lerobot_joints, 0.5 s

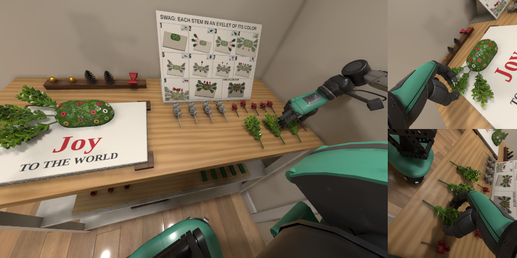R joints 78 117 -75 89 128 -82 -105, 291 -607 826, -1 -21 -98, 30 93 -20, 51, tips 15 13 124, 23 81 126, 6 78 125, -10 40 67, -21 39 60. L joints 113 68 -86 101 100 -58 -8, 594 234 922, 7 -5 -100, -76 65 -9, 22, tips 15 -28 124, 24 -65 126, 6 -65 125, -10 -40 66, -22 -39 60. Torso joints 131. Base. Head -30 36. Camera 195 -44 1159, 51 -40 -76, -48 -87 14
{"right_j1.pos": 78.1, "right_j2.pos": 116.9, "right_j3.pos": -75.0, "right_j4.pos": 89.2, "right_j5.pos": 128.4, "right_j6.pos": -82.2, "right_j7.pos": -104.6, "right_grip.pos": 53, "right_thumb_x.pos": 15.0, "right_thumb_y.pos": 13.4, "right_thumb_z.pos": 124.4, "right_index_x.pos": 23.5, "right_index_y.pos": 80.8, "right_index_z.pos": 125.5, "right_middle_x.pos": 5.8, "right_middle_y.pos": 77.8, "right_middle_z.pos": 125.3, "right_ring_x.pos": -10.0, "right_ring_y.pos": 40.1, "right_ring_z.pos": 66.5, "right_little_x.pos": -21.0, "right_little_y.pos": 39.3, "right_little_z.pos": 59.8, "left_j1.pos": 113.2, "left_j2.pos": 67.7, "left_j3.pos": -86.4, "left_j4.pos": 101.3, "left_j5.pos": 99.6, "left_j6.pos": -57.6, "left_j7.pos": -7.8, "left_grip.pos": 23, "left_thumb_x.pos": 15.1, "left_thumb_y.pos": -28.2, "left_thumb_z.pos": 124.0, "left_index_x.pos": 24.0, "left_index_y.pos": -65.2, "left_index_z.pos": 125.5, "left_middle_x.pos": 6.2, "left_middle_y.pos": -65.2, "left_middle_z.pos": 125.3, "left_ring_x.pos": -10.0, "left_ring_y.pos": -40.2, "left_ring_z.pos": 65.8, "left_little_x.pos": -21.7, "left_little_y.pos": -39.2, "left_little_z.pos": 59.5, "t1.pos": 130.9, "forward.pos": 0.0, "left.pos": 0.0, "turn_left.pos": 0.0, "pan.pos": -30.0, "tilt.pos": 36.1}

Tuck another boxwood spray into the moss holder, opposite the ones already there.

{"right_j1.pos": 78.1, "right_j2.pos": 116.8, "right_j3.pos": -75.0, "right_j4.pos": 89.2, "right_j5.pos": 128.4, "right_j6.pos": -82.2, "right_j7.pos": -104.6, "right_grip.pos": 36, "right_thumb_x.pos": 15.0, "right_thumb_y.pos": 20.8, "right_thumb_z.pos": 124.4, "right_index_x.pos": 23.5, "right_index_y.pos": 71.2, "right_index_z.pos": 125.5, "right_middle_x.pos": 6.8, "right_middle_y.pos": 68.0, "right_middle_z.pos": 125.3, "right_ring_x.pos": -9.9, "right_ring_y.pos": 40.5, "right_ring_z.pos": 66.1, "right_little_x.pos": -21.4, "right_little_y.pos": 39.2, "right_little_z.pos": 59.0, "left_j1.pos": 113.2, "left_j2.pos": 67.7, "left_j3.pos": -86.4, "left_j4.pos": 101.3, "left_j5.pos": 99.6, "left_j6.pos": -57.6, "left_j7.pos": -7.8, "left_grip.pos": 23, "left_thumb_x.pos": 15.2, "left_thumb_y.pos": -28.0, "left_thumb_z.pos": 124.1, "left_index_x.pos": 23.6, "left_index_y.pos": -65.8, "left_index_z.pos": 125.2, "left_middle_x.pos": 6.2, "left_middle_y.pos": -65.5, "left_middle_z.pos": 125.1, "left_ring_x.pos": -10.0, "left_ring_y.pos": -40.2, "left_ring_z.pos": 66.2, "left_little_x.pos": -21.3, "left_little_y.pos": -39.2, "left_little_z.pos": 59.9, "t1.pos": 130.9, "forward.pos": 0.0, "left.pos": 0.0, "turn_left.pos": 0.0, "pan.pos": -29.9, "tilt.pos": 36.0}
